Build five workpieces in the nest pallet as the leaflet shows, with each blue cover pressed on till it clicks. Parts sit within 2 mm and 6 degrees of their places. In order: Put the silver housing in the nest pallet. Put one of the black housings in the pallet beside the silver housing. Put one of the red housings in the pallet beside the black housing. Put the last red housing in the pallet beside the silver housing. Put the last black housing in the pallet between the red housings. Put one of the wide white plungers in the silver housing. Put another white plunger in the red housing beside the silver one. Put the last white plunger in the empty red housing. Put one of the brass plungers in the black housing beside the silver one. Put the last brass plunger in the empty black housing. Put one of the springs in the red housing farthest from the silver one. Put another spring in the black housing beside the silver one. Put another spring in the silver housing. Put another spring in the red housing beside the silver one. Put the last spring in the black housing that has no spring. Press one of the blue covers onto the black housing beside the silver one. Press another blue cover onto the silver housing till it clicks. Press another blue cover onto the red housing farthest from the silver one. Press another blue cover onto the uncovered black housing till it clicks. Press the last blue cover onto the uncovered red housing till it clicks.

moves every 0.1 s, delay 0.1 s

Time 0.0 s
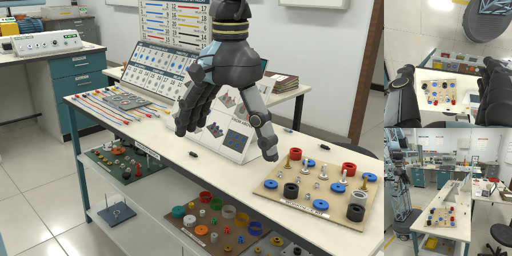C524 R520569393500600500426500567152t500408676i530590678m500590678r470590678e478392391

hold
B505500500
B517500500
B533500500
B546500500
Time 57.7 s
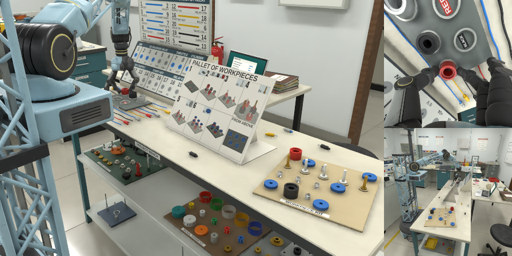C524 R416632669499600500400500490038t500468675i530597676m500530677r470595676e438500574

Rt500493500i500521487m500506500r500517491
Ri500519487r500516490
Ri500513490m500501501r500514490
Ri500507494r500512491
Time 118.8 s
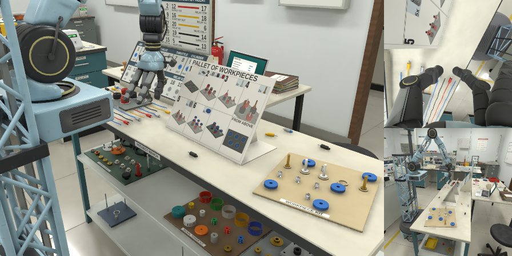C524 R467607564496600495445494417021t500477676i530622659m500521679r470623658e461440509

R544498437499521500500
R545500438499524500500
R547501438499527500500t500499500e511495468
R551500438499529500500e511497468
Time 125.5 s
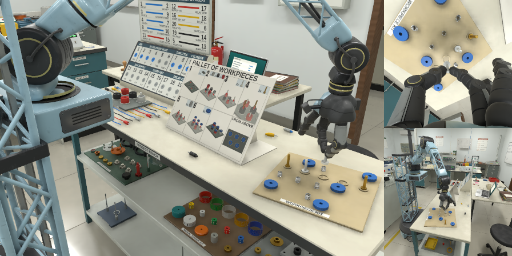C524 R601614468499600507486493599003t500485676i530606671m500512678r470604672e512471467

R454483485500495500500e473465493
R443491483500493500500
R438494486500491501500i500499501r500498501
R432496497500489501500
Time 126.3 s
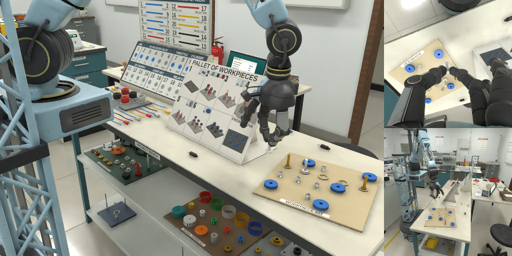C524 R554604466499600507464493593003t500485676i530601674m500512678r470601674e486442462

R441501556499485501500
R445501561499484501500
R448500561500483501500
R449497560501483502500
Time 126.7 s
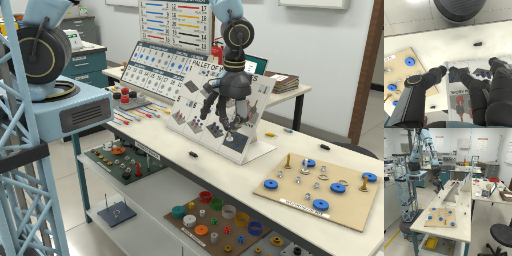C524 R529604488497600506445494583003t500485676i530600674m500512678r470601674e474435472

R448496561501483501500
R450498562500483501500
R452502562500483501500
R454503563501483501500e485501532
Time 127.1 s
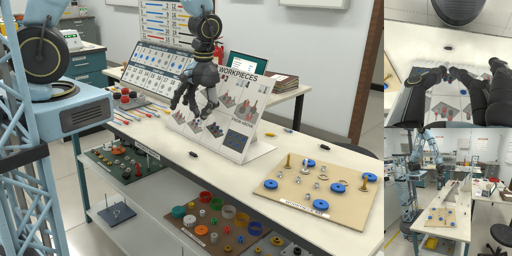C524 R510603510496600505428493569003t500485676i530600674m500512678r470601674e464432483

R454502562501483501500e485502532
R453500562501483500500
R453500562501483500500t500503499i500502499m500494498r500501499
R453499561501483501500t500504498i500503498m500493497r500502498
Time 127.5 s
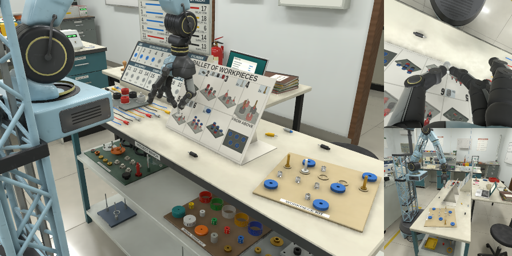C524 R491604536494600503413493550003t500485676i530600674m500512678r470601674e457433497

R452499561500483501500t500503499i500505497m500495498r500505497
R454499563500484500500i500506496r500506497
R455498565501485500500i500506497r500506497
R455498565501485501500i500505497e484512534
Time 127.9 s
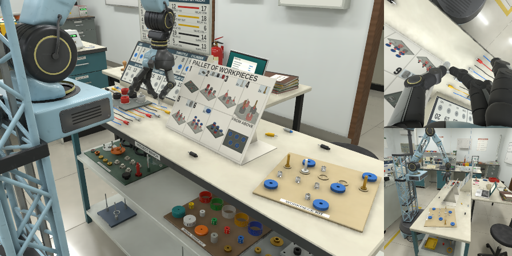C524 R469604566494600501403494524003t500485676i530605671m500512678r470605671e450435510

R454499564501486501500
R454500564501487500500r500502499
R456499565501488500500
R459500564501489501500
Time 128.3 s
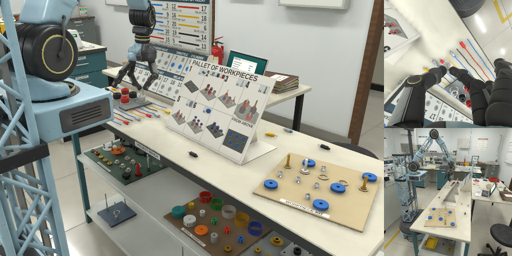C524 R452603589493600500400493506003t500485676i530609669m500512678r470608669e443441525

R461502561501490501500
R465504556501492500500
R469505550501494500500
R473506544r500501499e485522528
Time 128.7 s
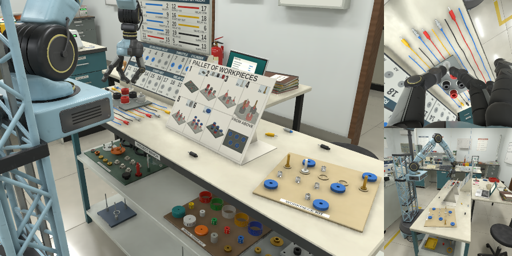C524 R433604618493600499401493489003t500485676i530610668m500512678r470610668e439451540

R477509538501499500500
R482516527
R489524516r500499500
R497525507
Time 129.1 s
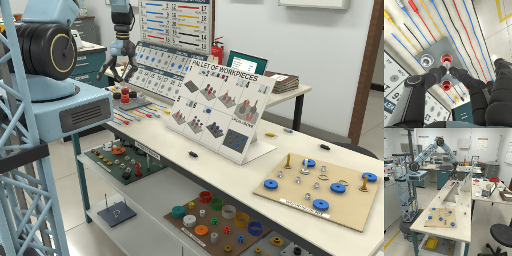C524 R423608634493600498401493486003t500485676i530610668m500512678r470611668e433460551

R500520503t500504498i500498501m500493497r500498502
R501513500t500505498i500497502m500492497r500497502
R501508500t500503499m500495498
R501504500i500500501r500499500
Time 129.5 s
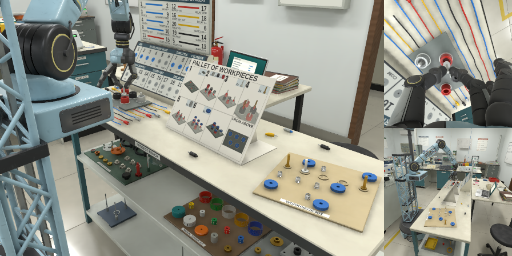C524 R422617637493600499401493486003t500485676i530608669m500512678r470609669e433466556

Ri500502499r500502499
Rr500503498
Ri500503498
Ri500502499r500501499
R500501499
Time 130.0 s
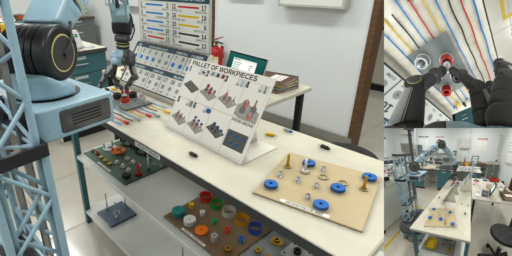C524 R422618637493600499401493486003t500485676i530610668m500512678r470609669e433467556

R500502498i500501499
R501505498i500503498
R501506499
R501506500i500501499
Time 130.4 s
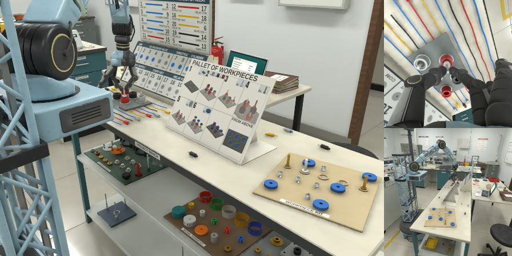C524 R422619636493600499401493486003t500485676i530613667m500512678r470610668e434467556

R500504500i500503498
hold
Ri500500499
Ri500499500
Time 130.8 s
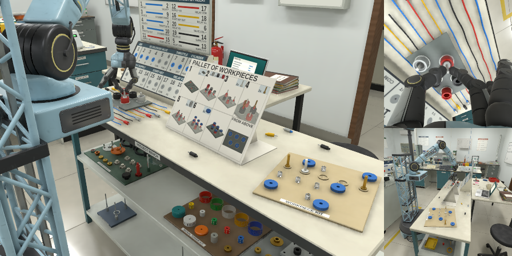C524 R422621636493600499401493486003t500485676i530616665m500512678r470610668e434468557

hold
Ri500497502
hold
R499500500
R499501500
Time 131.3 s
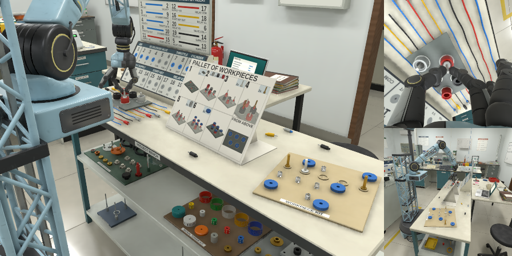C524 R422621636493600499401493486003t500485676i530612667m500512678r470610668e434468557

R500502500
R500503500
R500504500
R500505500
